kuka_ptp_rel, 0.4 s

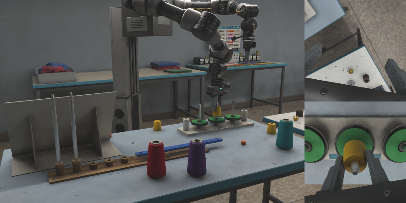R joints 69 9 -116 83 -58 -17 17, 448 -97 111, 0 0 -100, -56 -83 0, 37. L joints 90 30 -102 84 -78 1 144, 573 263 328, 0 0 -100, 0 100 0, 110. Torso joints 941. Camera 649 -1589 485, -34 91 -22, 94 35 -2

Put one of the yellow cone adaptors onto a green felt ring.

R: PTP_REL {A1 -1.09, A2 -0.31, A3 -0.41, A4 -1.68, A5 1.06, A6 -0.12, A7 -1.23}
R: GRIP(30.9)
